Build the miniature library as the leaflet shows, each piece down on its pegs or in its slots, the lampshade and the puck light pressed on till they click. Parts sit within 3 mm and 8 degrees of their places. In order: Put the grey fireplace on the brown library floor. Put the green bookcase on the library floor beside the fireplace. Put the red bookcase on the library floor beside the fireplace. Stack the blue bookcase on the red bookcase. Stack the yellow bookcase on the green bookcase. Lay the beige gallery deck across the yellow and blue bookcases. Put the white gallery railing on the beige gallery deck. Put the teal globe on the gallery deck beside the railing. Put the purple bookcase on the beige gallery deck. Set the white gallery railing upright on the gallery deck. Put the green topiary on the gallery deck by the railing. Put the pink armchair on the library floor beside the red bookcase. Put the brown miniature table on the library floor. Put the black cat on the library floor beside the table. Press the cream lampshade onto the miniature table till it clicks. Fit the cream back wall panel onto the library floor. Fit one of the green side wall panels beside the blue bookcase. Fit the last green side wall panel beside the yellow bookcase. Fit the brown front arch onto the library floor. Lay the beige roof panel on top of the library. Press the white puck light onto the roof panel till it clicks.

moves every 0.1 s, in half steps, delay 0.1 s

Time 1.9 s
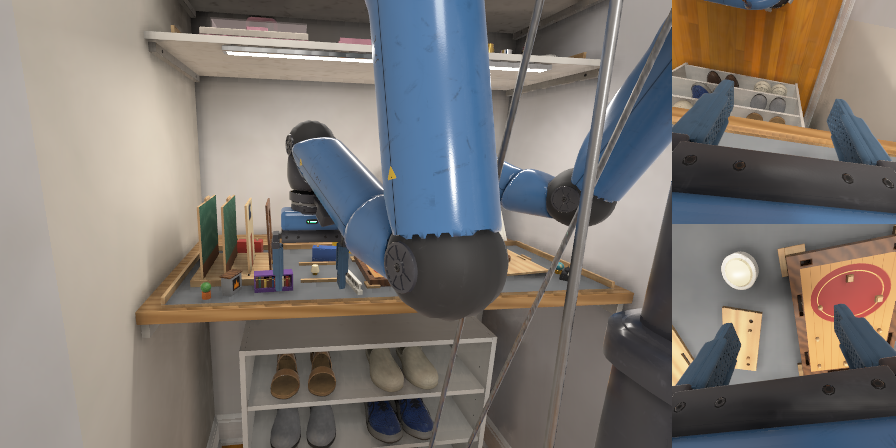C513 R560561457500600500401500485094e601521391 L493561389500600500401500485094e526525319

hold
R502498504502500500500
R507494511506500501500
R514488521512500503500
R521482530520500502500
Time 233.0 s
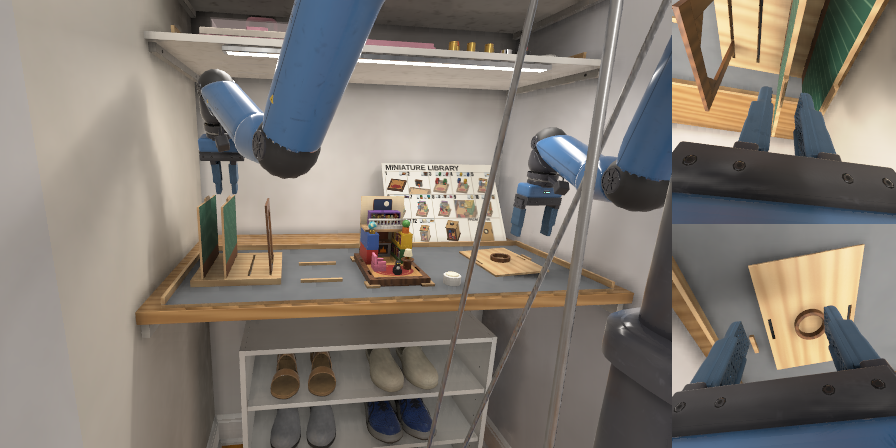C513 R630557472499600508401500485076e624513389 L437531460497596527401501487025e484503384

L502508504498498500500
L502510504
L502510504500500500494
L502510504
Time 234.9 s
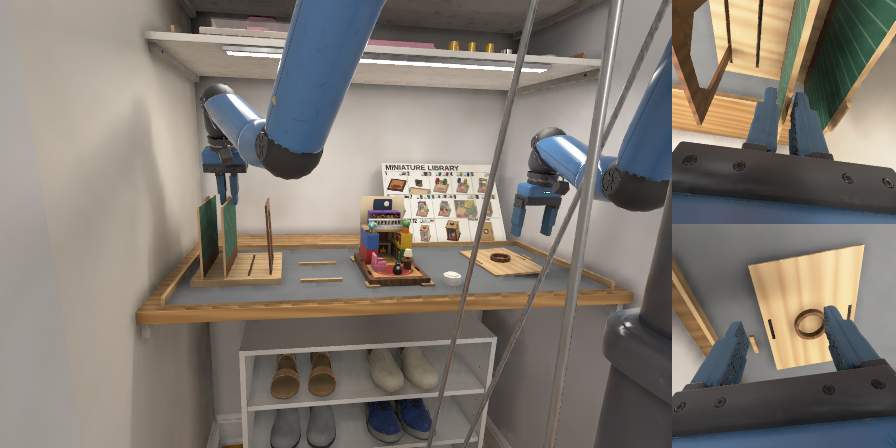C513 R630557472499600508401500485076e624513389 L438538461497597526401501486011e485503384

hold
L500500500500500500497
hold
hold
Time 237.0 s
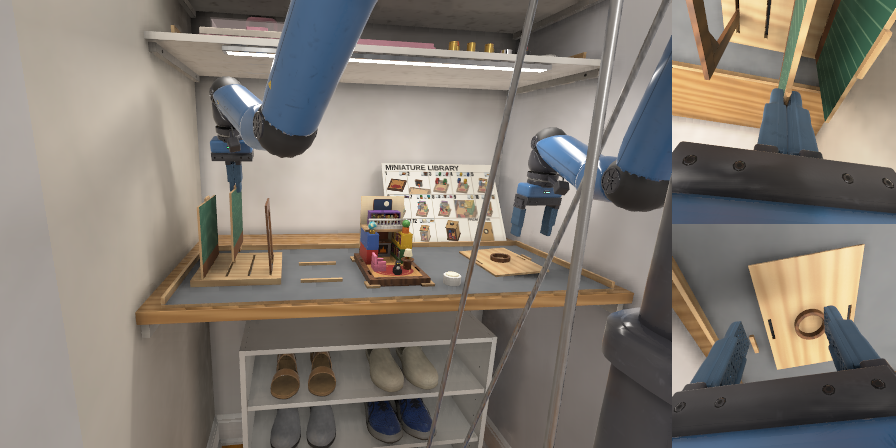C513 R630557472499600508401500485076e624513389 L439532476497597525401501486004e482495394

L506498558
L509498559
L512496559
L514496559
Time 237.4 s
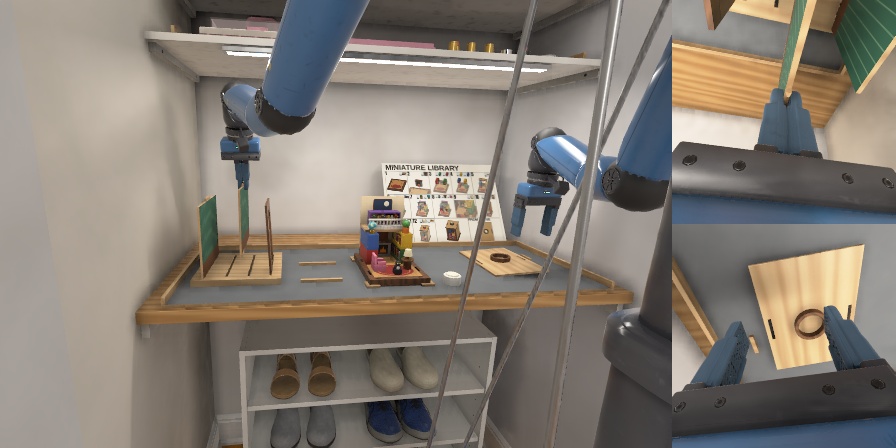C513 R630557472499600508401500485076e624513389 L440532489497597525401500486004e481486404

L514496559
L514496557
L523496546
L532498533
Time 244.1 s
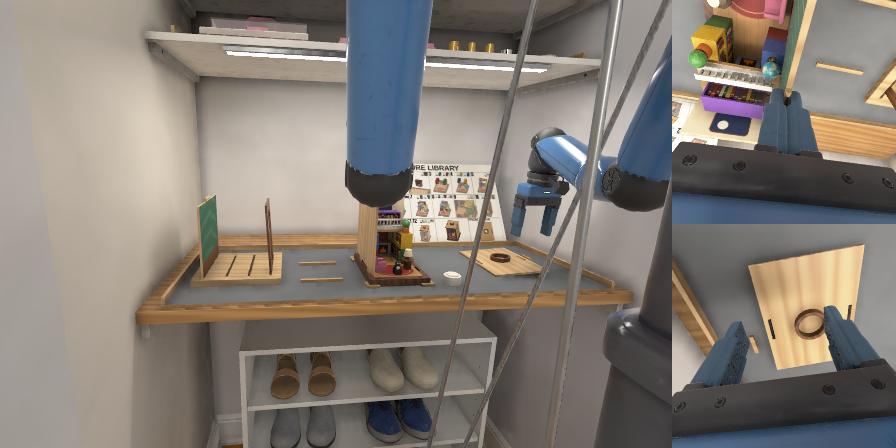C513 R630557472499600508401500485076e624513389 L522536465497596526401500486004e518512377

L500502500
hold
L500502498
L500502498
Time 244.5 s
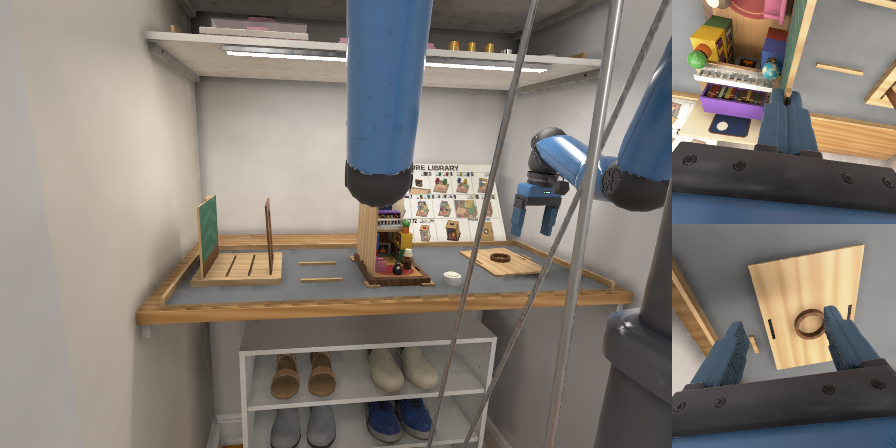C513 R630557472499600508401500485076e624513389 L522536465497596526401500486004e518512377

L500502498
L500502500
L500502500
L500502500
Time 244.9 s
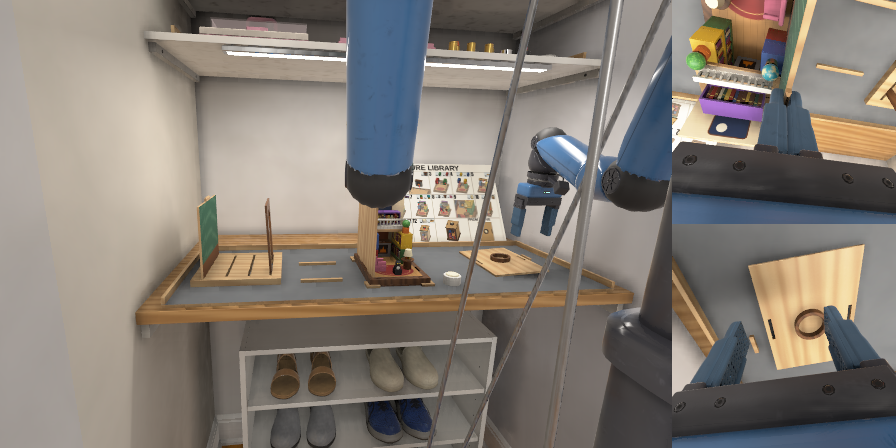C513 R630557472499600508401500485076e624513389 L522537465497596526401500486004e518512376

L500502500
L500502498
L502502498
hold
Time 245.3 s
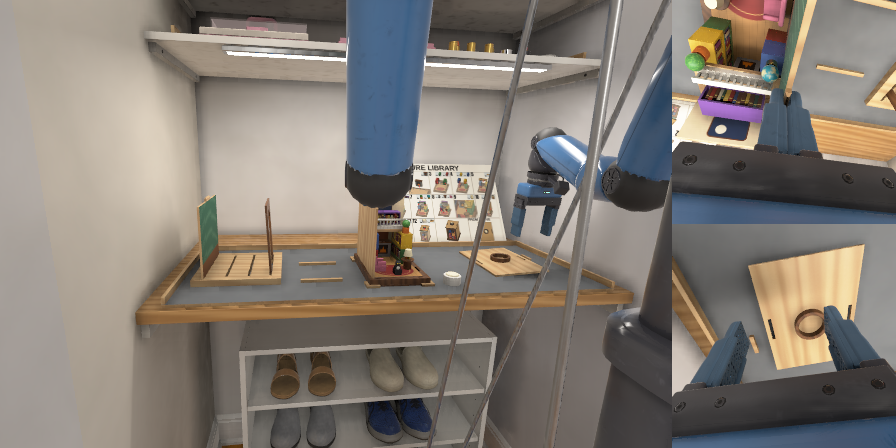C513 R630557472499600508401500485076e624513389 L522538465497596526401500486004e518512376

L500504500
hold
hold
hold
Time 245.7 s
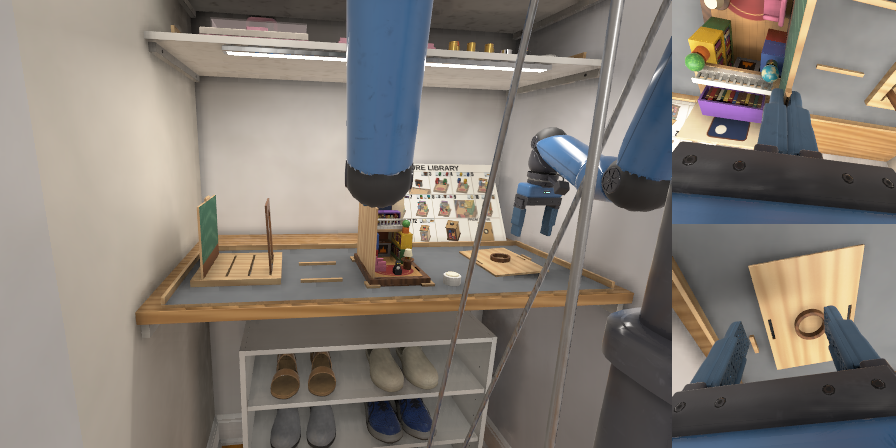C513 R630557472499600508401500485076e624513389 L522538465497597526401500486004e518512377

L500500500
hold
hold
hold
L500498500500500500500
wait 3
L500500498500500500514
L500500498500500500513
hold
hold
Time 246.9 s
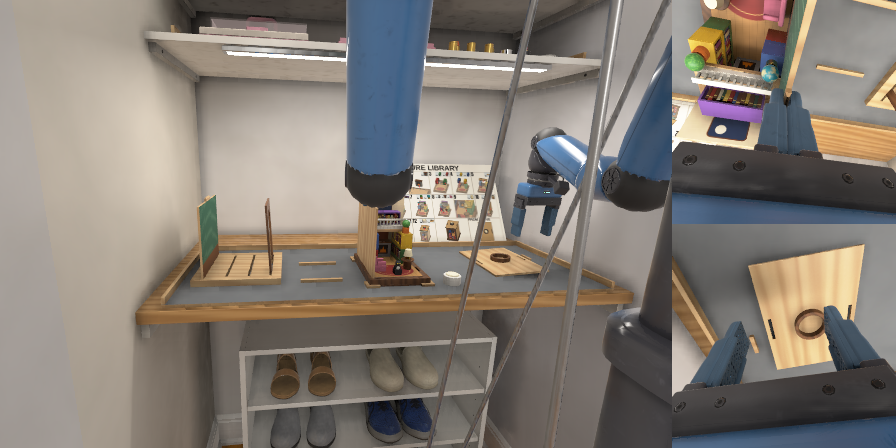C513 R630557472499600508401500485076e624513389 L522538465497597526401500486007e518512377

hold
hold
hold
hold
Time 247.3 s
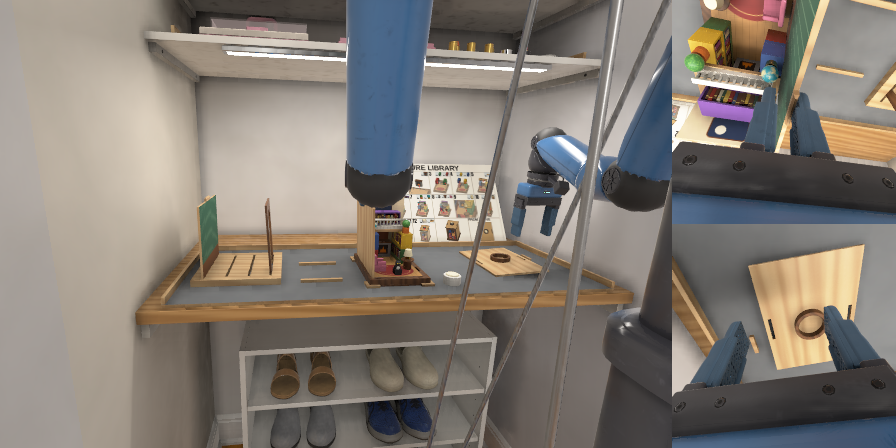C513 R630557472499600508401500485076e624513389 L522538465497597526401500486017e518512377

hold
hold
L500494500
L500490500502500500500
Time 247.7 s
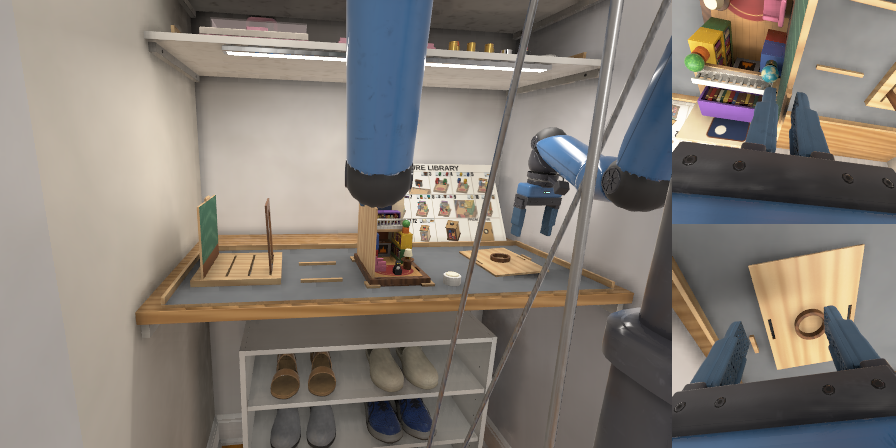C513 R630557472499600508401500485076e624513389 L522537465497597526401500486017e518512377

L500486498
L502482498
L502478500
L500478500
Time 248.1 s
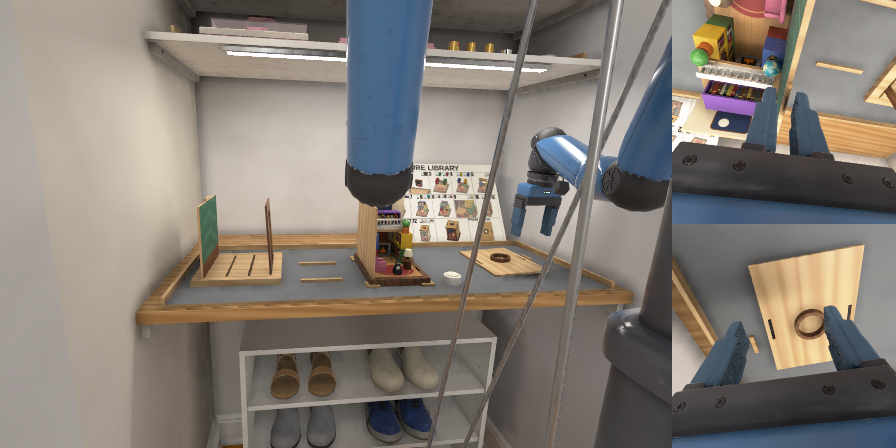C513 R630557472499600508401500485076e624513389 L522534465497596527401500486017e518512377

L492482501
L480486504
L463492508498500500500
L447496510496500498504
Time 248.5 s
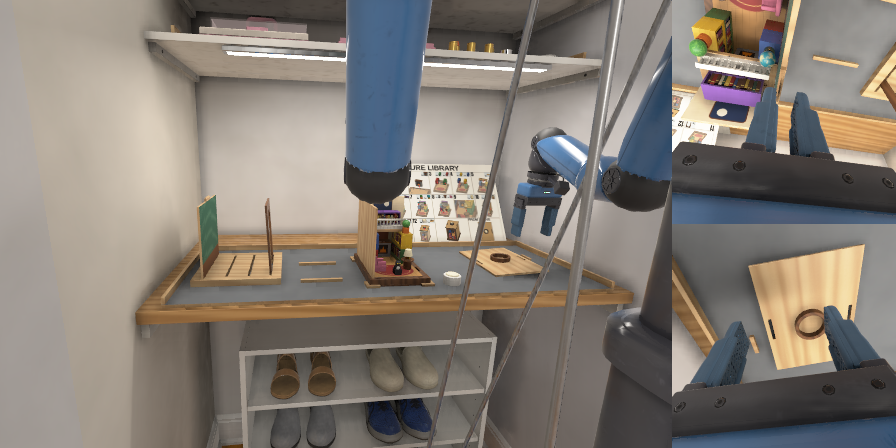C513 R630557472499600508401500485076e624513389 L519530466497596526401500487017e517511379

L437498511496500498500
L431498514496500500500
L429498514494500501500
L427498512494498501500
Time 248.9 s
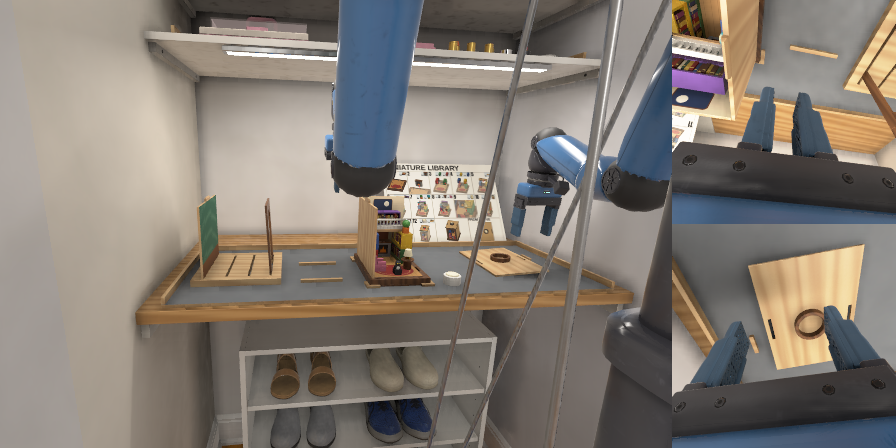C513 R630557472499600508401500485076e624513389 L505530468497597523401501487021e512509383

L427500512496498500500
L427502510496500498500
L426502506494500499500
L426500500492500501500
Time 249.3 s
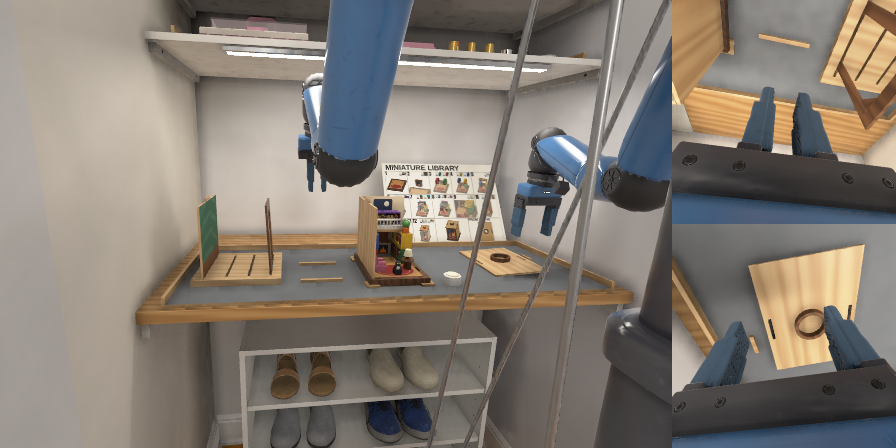C513 R630557472499600508401500485076e624513389 L486531471498598518401501486021e504505389

L427500494492500501500
L428500490492500499500
L428500488490500499500
L426498488490500499500
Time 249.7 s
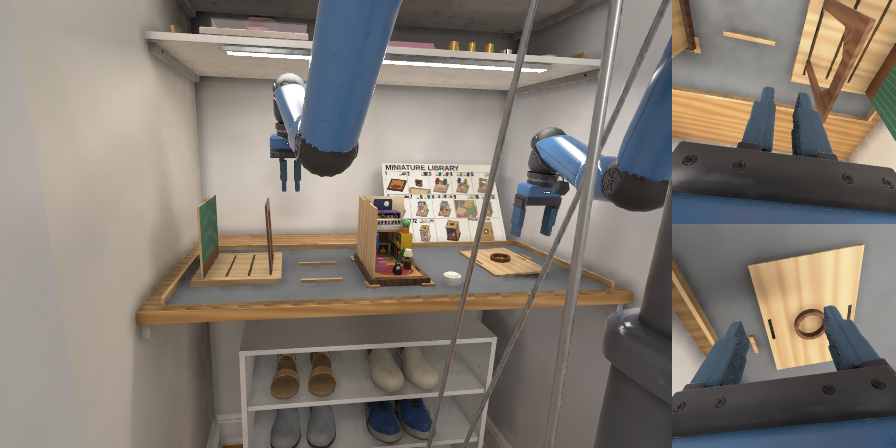C513 R630557472499600508401500485076e624513389 L472531469499599512401501486021e498502392

L426498488490500499500
L426500488490500499504
L426500488492498499500
L428498484492498501500
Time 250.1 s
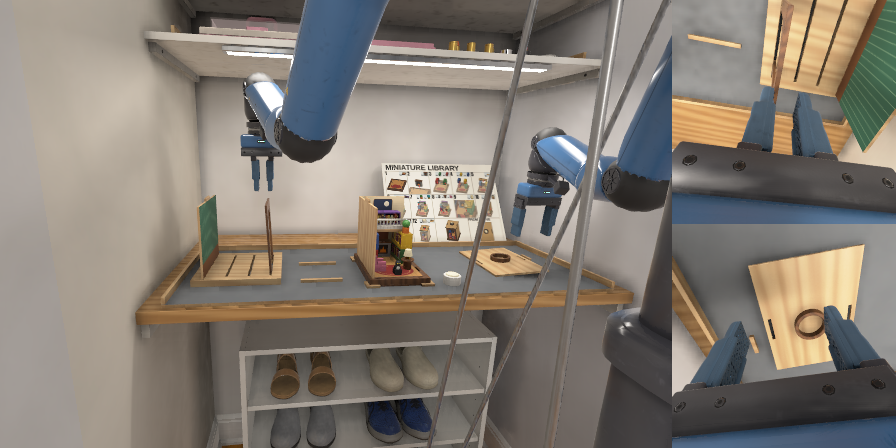C513 R630557472499600508401500485076e624513389 L455531467500600504401501486021e490497396

L429500480492500501500
L429502478492500499497
L429500478492500499500
L431500479492500501500
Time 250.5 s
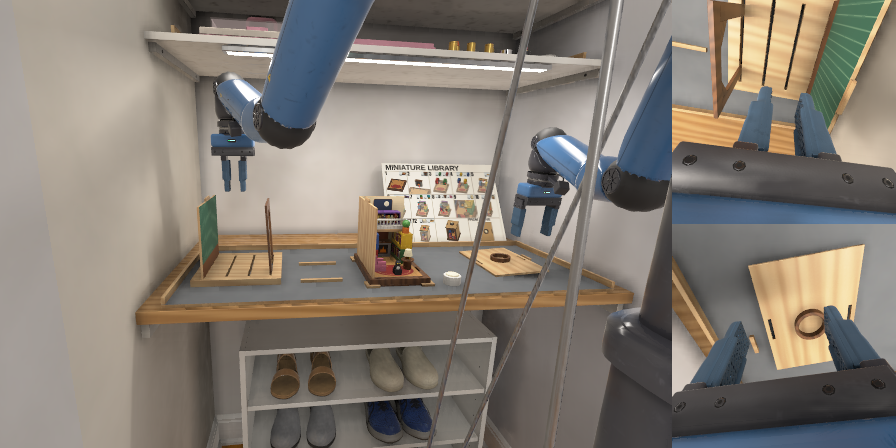C513 R630557472499600508401500485076e624513389 L439531462501600498401501486025e481492398

L442500480494500501500
L452500483496500500500
L467500490496500500500
L479500494
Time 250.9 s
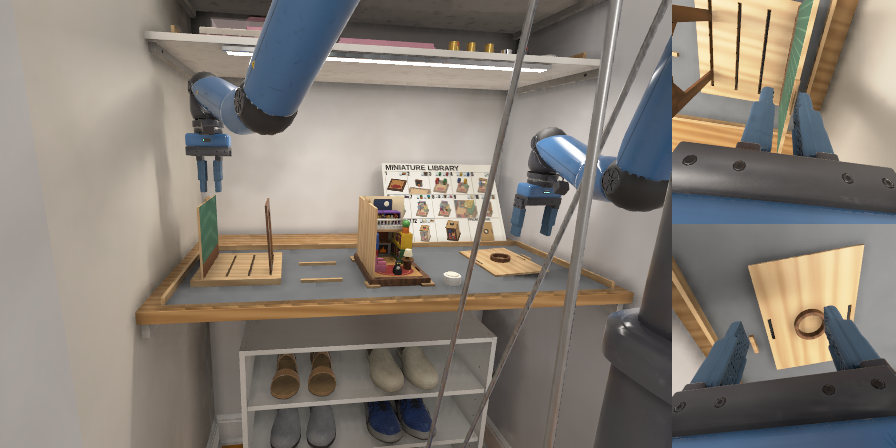C513 R630557472499600508401500485076e624513389 L427532458501600493401500486022e474487399

L492498497
L498498498500500500500
hold
hold
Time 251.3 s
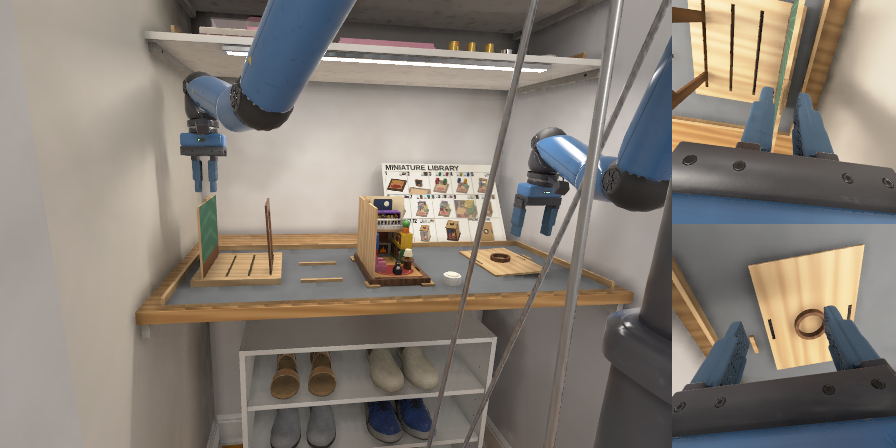C513 R630557472499600508401500485076e624513389 L425531458502600492401500486022e472485399

hold
L502504500
L502508500500500500497
L502510500498500500507
L500510500
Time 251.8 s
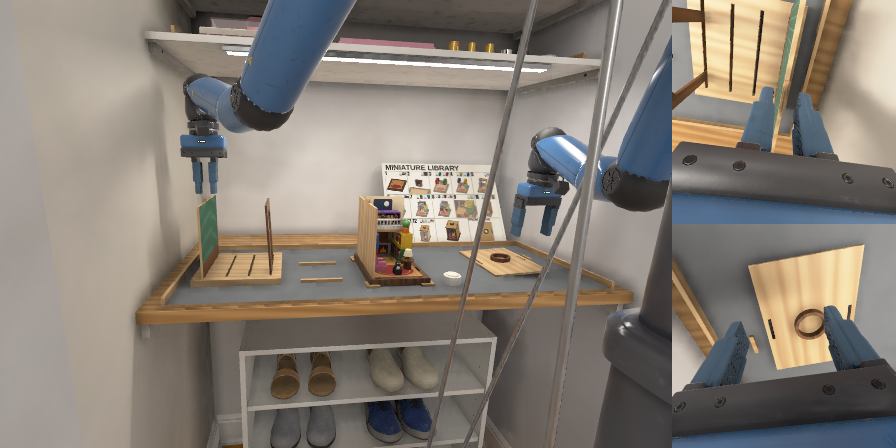C513 R630557472499600508401500485076e624513389 L425533458502600492401500486022e472485399

L500510502
L500510500500502500500
L500508500
L500510500
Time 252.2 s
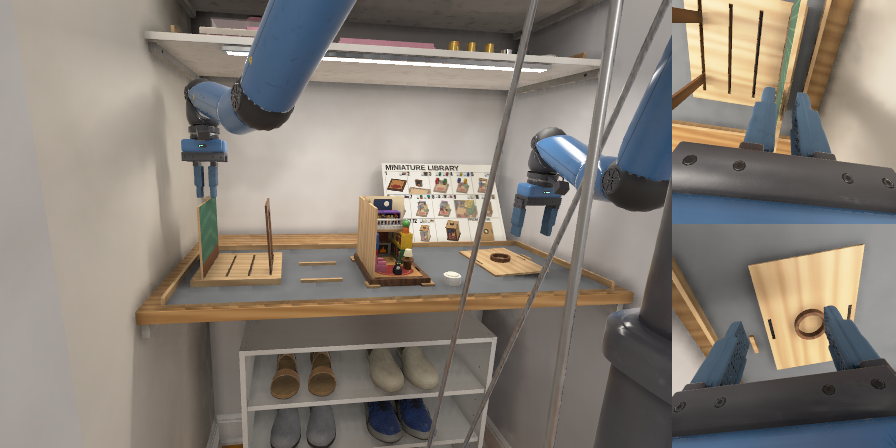C513 R630557472499600508401500485076e624513389 L425535458501600491401500487019e472485399

L500510500
L500510500500500500503
L500510500
L500508498500500500495
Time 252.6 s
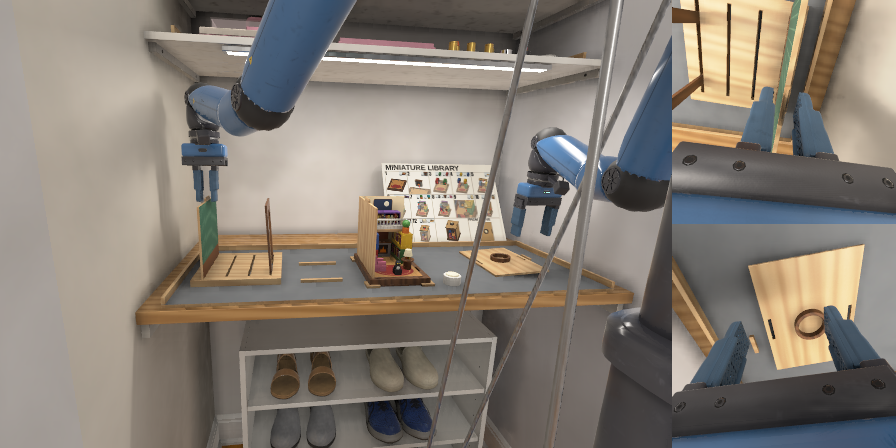C513 R630557472499600508401500485076e624513389 L425537458502600491401500487022e472485399

L500506498
L500506498
L500502500500500500505
hold
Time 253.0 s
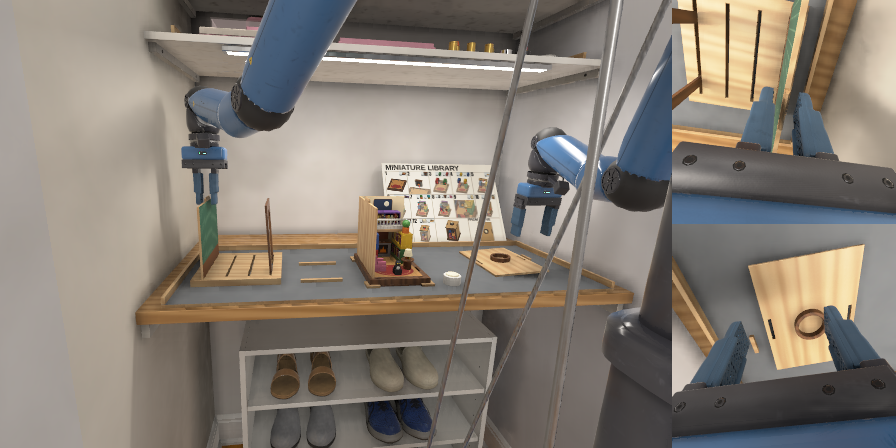C513 R630557472499600508401500485076e624513389 L425539458502600491401500487020e472485399

hold
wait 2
L500500498500500500493
hold
L500500500500500500496
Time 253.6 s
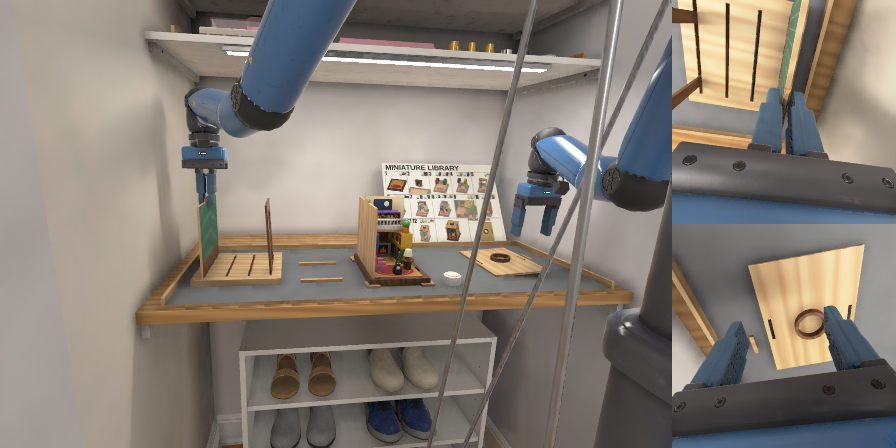C513 R630557472499600508401500485076e624513389 L425539458502600491401500487010e472485399

hold
L500498500500500500497
hold
hold
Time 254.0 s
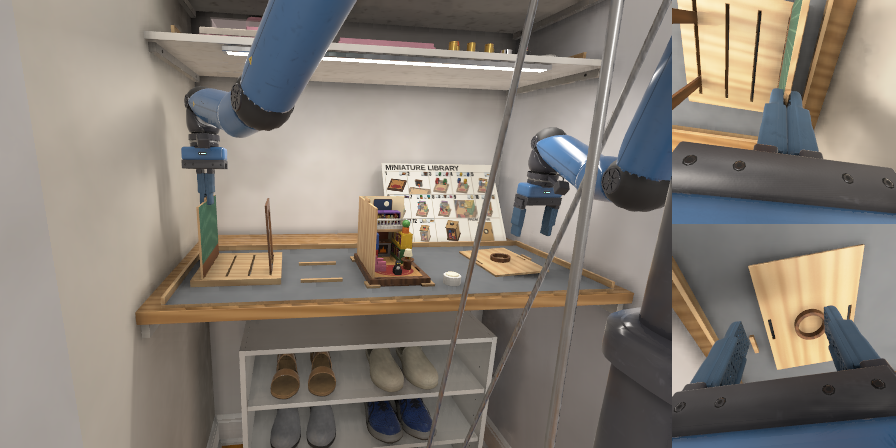C513 R630557472499600508401500485076e624513389 L425539458502600491401500487005e472485399

hold
L502494500
L502490500
L502486498
L502484498
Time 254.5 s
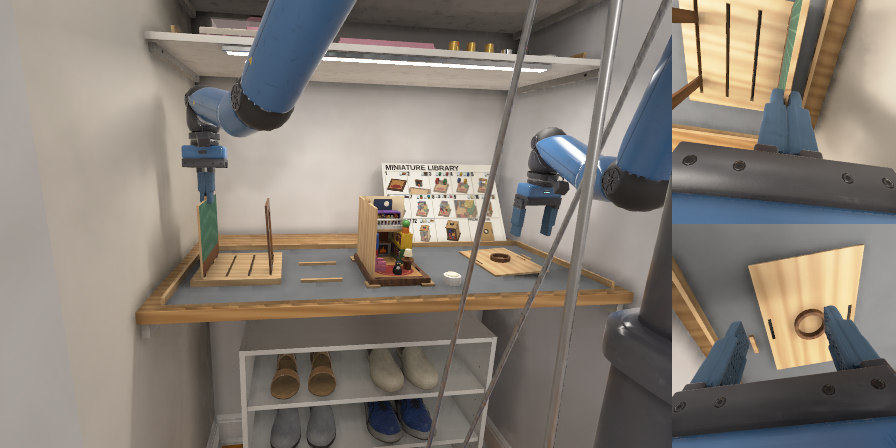C513 R630557472499600508401500485076e624513389 L425538458501600491401500487004e472485399

L500482498
L500480500
L502484502500502500500
L505488506500506500500
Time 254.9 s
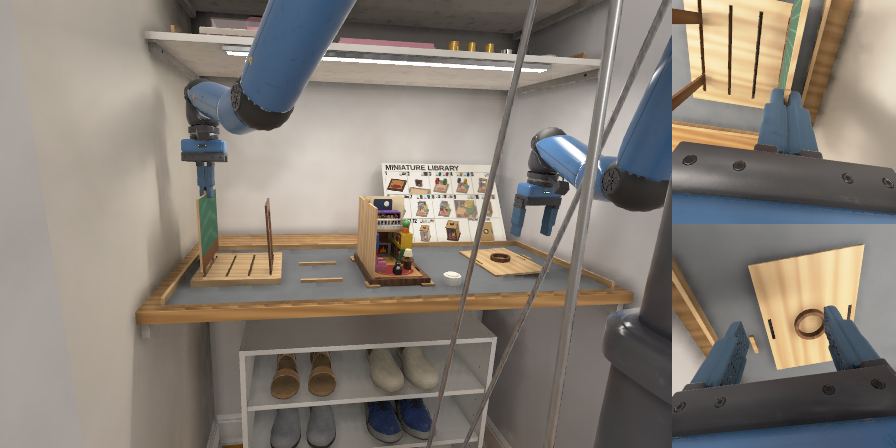C513 R630557472499600508401500485076e624513389 L425534458502600491401500487004e472485399

L507492509500514500500
L509496511500524500500
L509498511500530500500
L509498511500534502500
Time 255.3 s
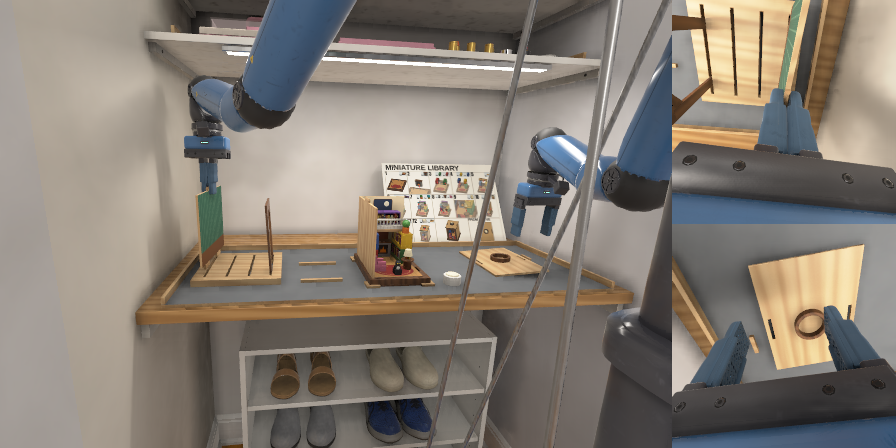C513 R630557472499600508401500485076e624513389 L427533460501600491400501498004e473484401

L509498513500536502500
L509498513500536500500
L509498513500536500500
L509500513500534500500
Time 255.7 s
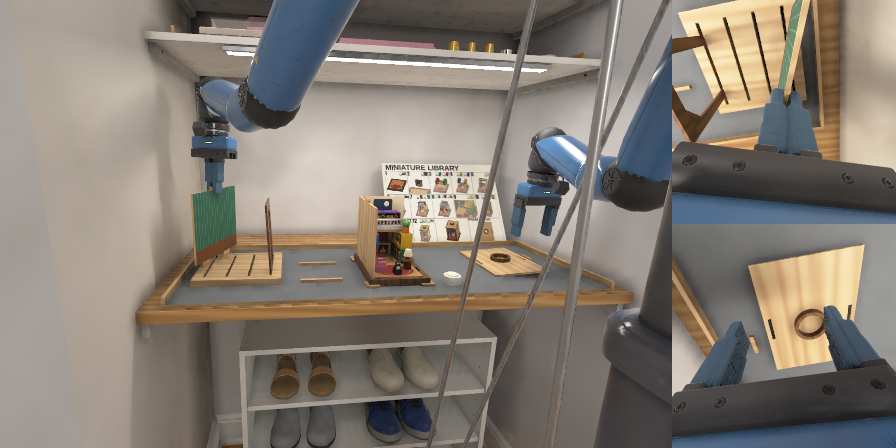C513 R630557472499600508401500485076e624513389 L429533463498600491403500525004e475484402

L509500513500534500500
L510498515502536500500
L510498519502536500500
L510498521500534500500
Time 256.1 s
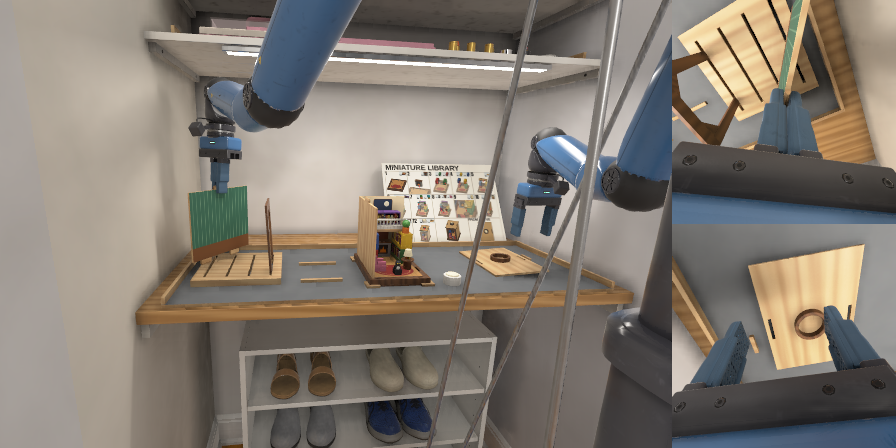C513 R630557472499600508401500485076e624513389 L431533466495600493414500551004e476484403

L511498525500534500500
L511498527500536500500
L511498527500536500500
L511498529500534500500
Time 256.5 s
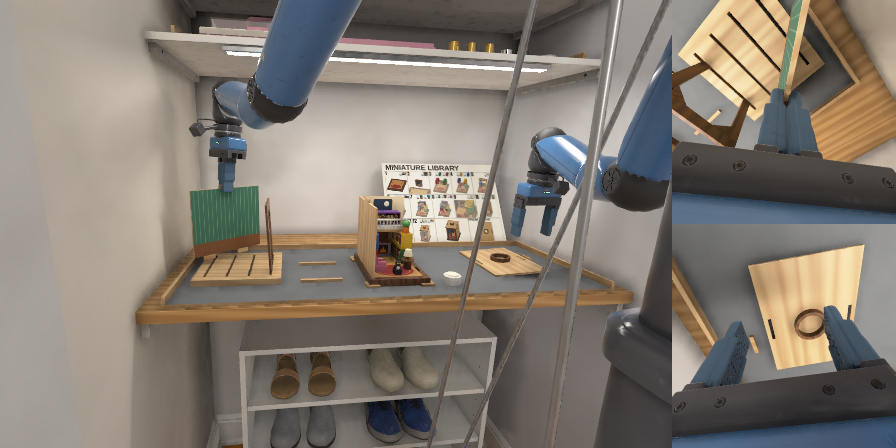C513 R630557472499600508401500485076e624513389 L433533472494600494431500572004e477481406

L511498527500534500500
L513496529502536500500
L515498527500536500500
L517498526500534500500
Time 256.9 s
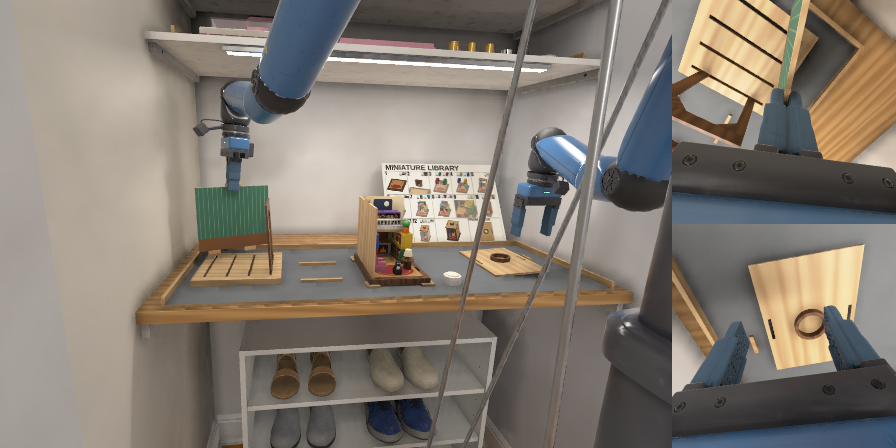C513 R630557472499600508401500485076e624513389 L436533478492600496453500588004e478477410

L533498523500528500500
L550500519500520500500
L566500517500516500500
L578498516502514500500
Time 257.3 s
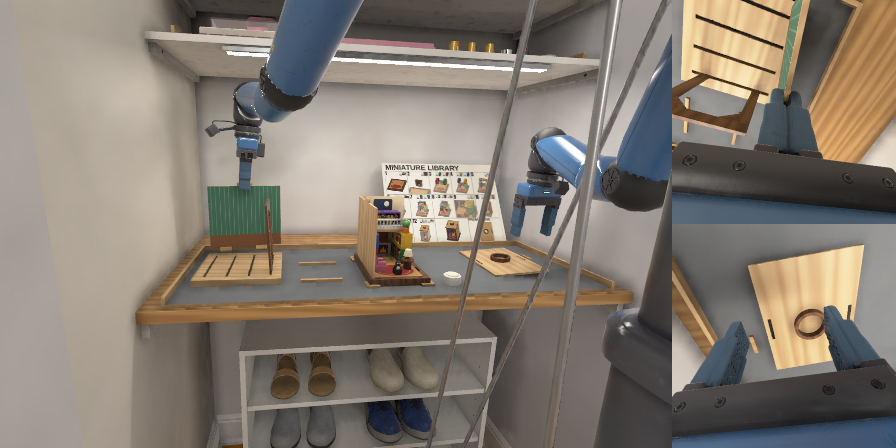C513 R630557472499600508401500485076e624513389 L443533483492600497473500596004e482476412

L582498515500512500500
L580498515500510500500
L578498516500508500500
L578500514
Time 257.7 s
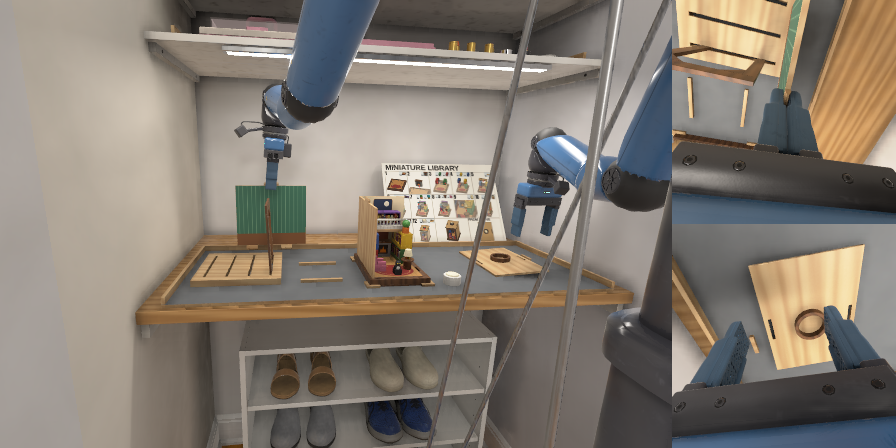C513 R630557472499600508401500485076e624513389 L461533487491600499483500599004e491481412

L580498511
L581500509
L581500509500502500500
L581500509
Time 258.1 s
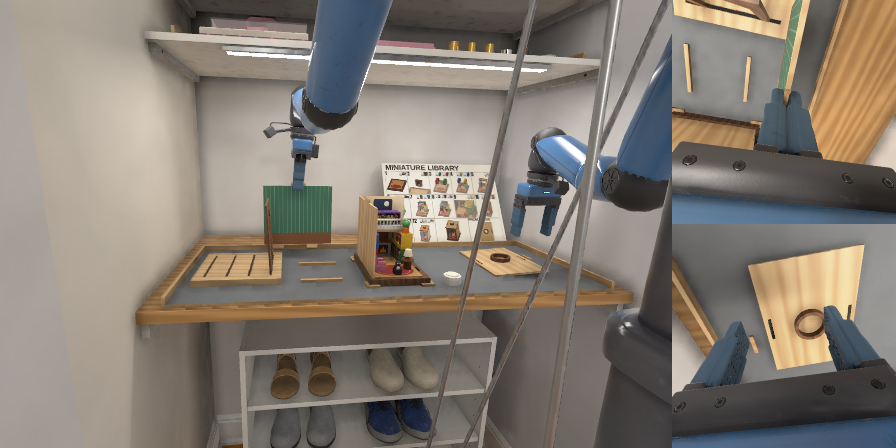C513 R630557473499600508401500485076e624513389 L478533490491600499485500599004e500484413

L580498511
L578498514
L580498513
L584500511
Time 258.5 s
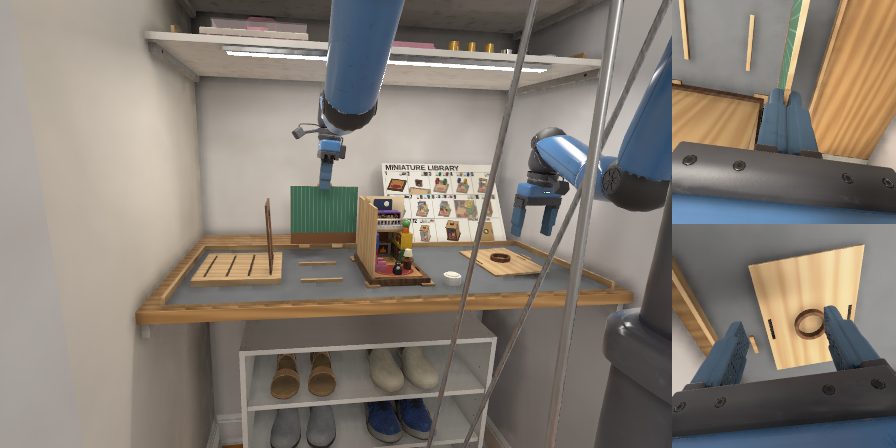C513 R630557472499600508401500485076e624513389 L496533493491600499486500599004e509483414

L584498511500502498500
L583496509
L584494511
L582496511500502500500
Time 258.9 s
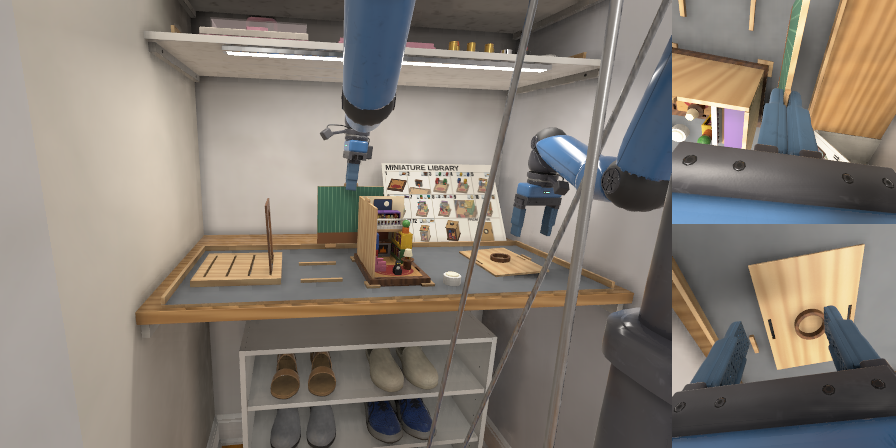C513 R630557472499600508401500485076e624513389 L517533496491600498486500599004e520479417

L581500507500508500500
L581502505502514500500
L581500507502516500500
L582496511500516500500
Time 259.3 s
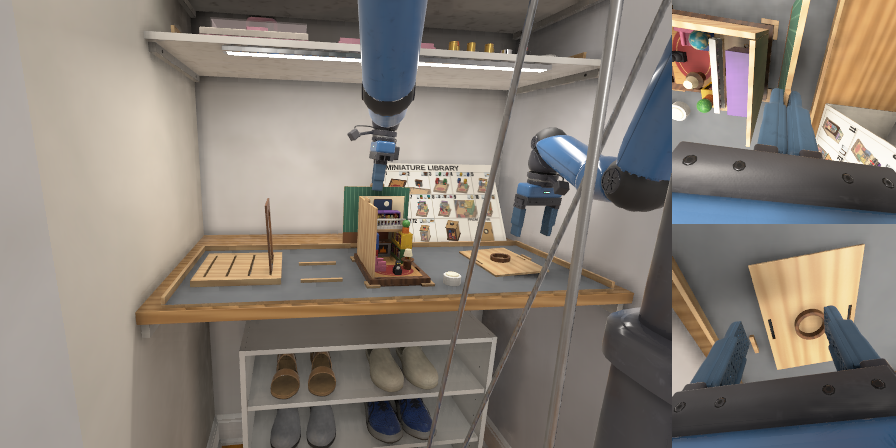C513 R630557473499600508401500485076e624513389 L533533498491600499492500600004e526476419

L579498509500516500500
L575500506500518498500
L560500497500524498500
L545498489500530500500
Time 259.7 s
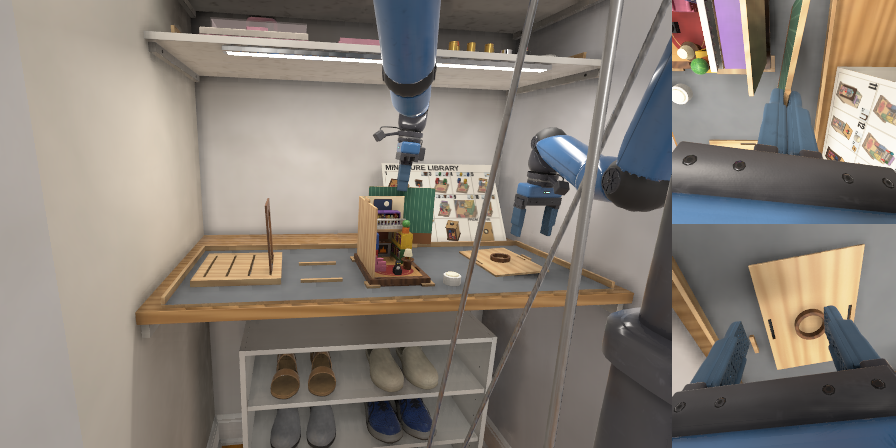C513 R630557472499600508401500485076e624513389 L551533500491600500505500600004e536466423

L534500482500534500500
L530498481500536500500
L528498479500536500500
L530498479500536500500
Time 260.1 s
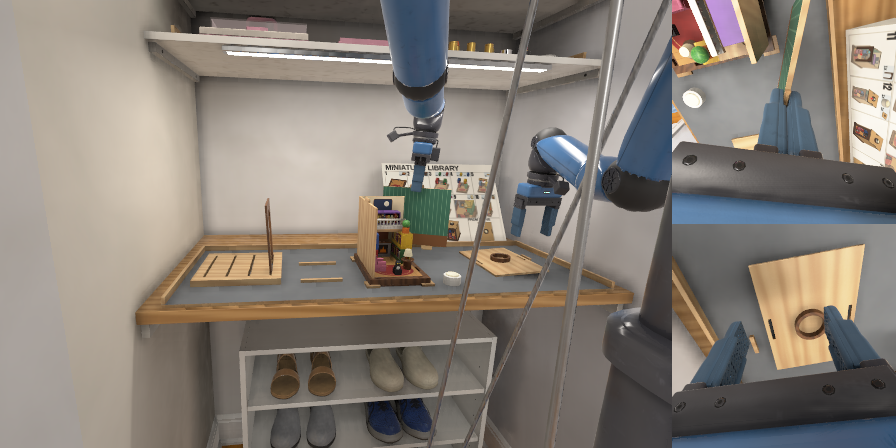C513 R630557472499600508401500485076e624513389 L561533496491600503534500594004e541472418

L532498478500536500500
L532498480500534500500
L524498477500534500500
L513500474500536500500
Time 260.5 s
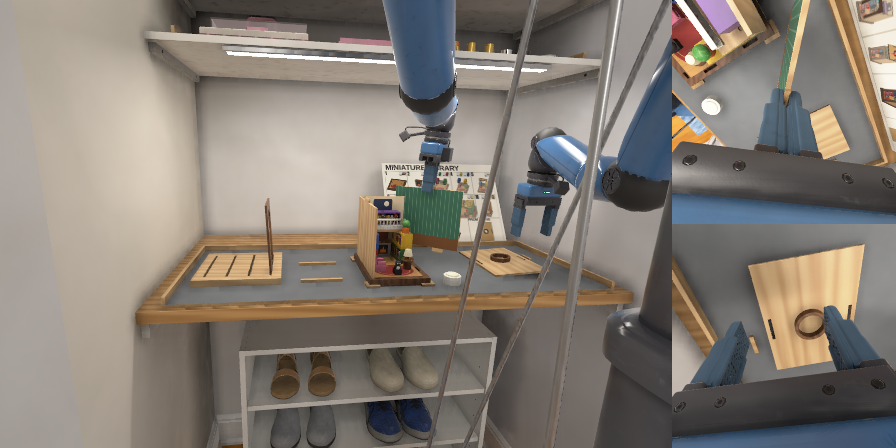C513 R630557472499600508401500485076e624513389 L567533492492600505555500583004e542476415

L501500472500536500500
L493500471500534500500
L489500469500534500500
L488500467500536500500
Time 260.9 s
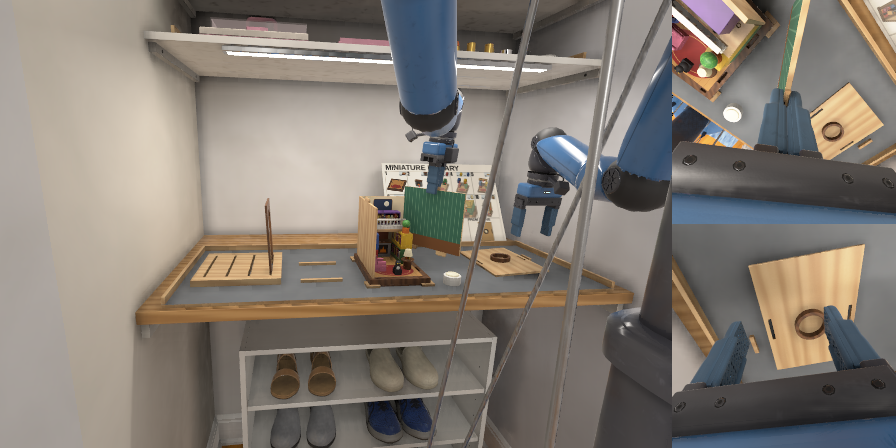C513 R630557472499600508401500485076e624513389 L568533486494600507576500565004e541485408

L486500467498536500500
L484498468498534500500
L480498464500534500500
L478500462500534500500
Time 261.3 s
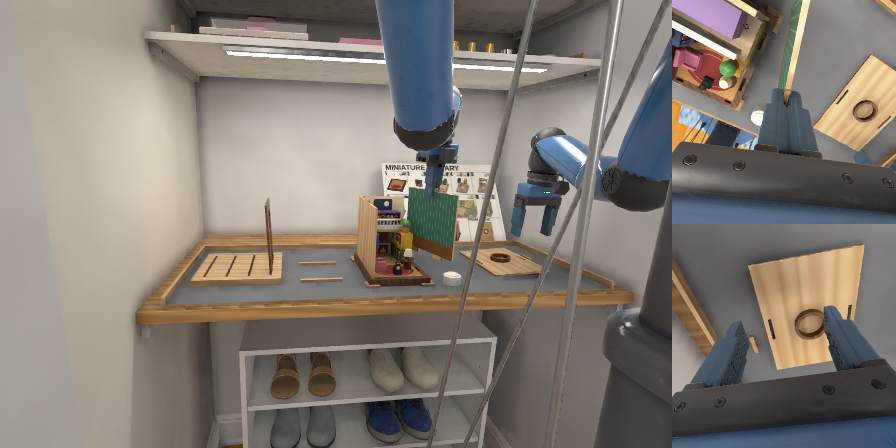C513 R630557472499600508401500485076e624513389 L565533478497600508592500538004e537495400

L476500464500530500500
L477500470500526500500
L484500480498518500500
L491500489498510500500
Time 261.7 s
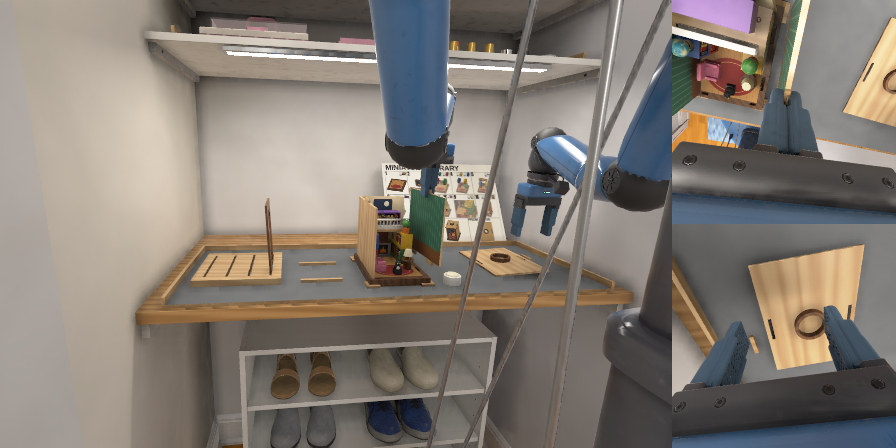C513 R630557472499600508401500485076e624513389 L560533471498600509598500519004e534500395

L495500494
hold
L500500500
hold
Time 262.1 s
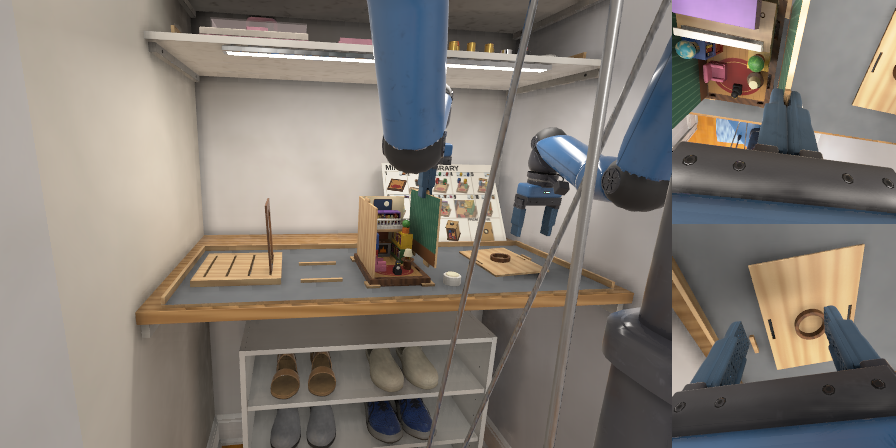C513 R630557473499600508401500485076e624513389 L559533470499600508599500514004e533501394

hold
L496498498
L494500499
L488502499500502500500
L484502500
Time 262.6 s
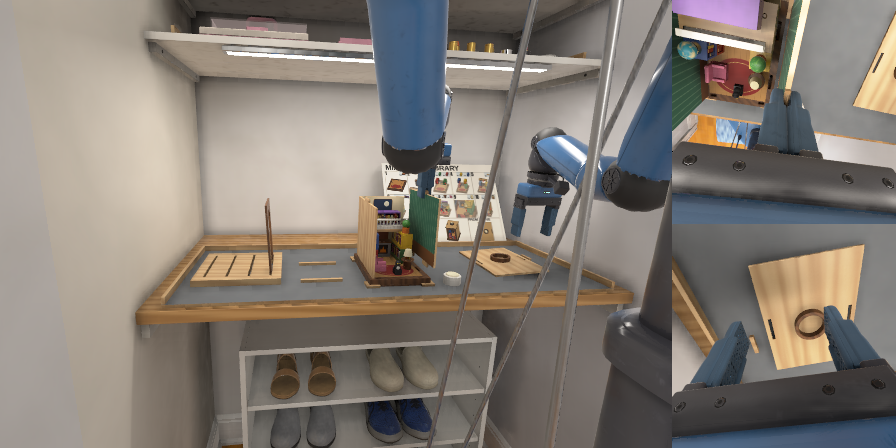C513 R630557472499600508401500485076e624513389 L558533470499600508599500514004e533501393

L484502498
L486502498
L490500499502500500500
L492498499
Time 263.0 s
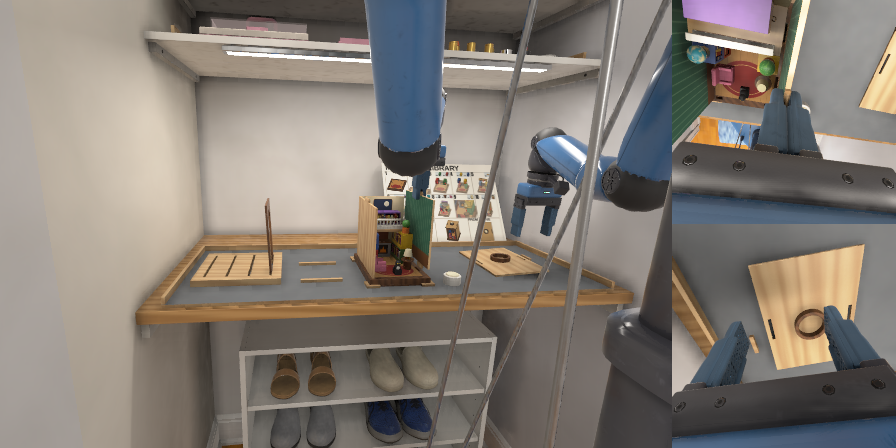C513 R630557472499600508401500485076e624513389 L554534469499600508599500513004e531502393

hold
hold
hold
hold
L500502500
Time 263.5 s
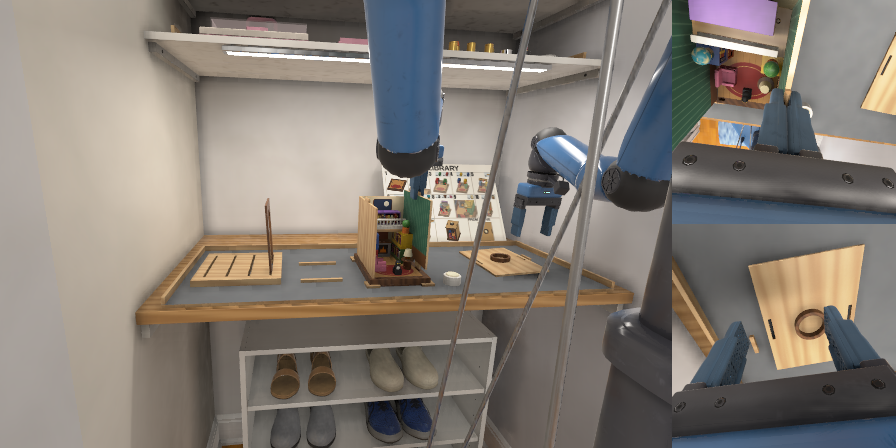C513 R630557472499600508401500485076e624513389 L553534469499600509599500513004e531502392

hold
L500502498
L500502498
L500502500
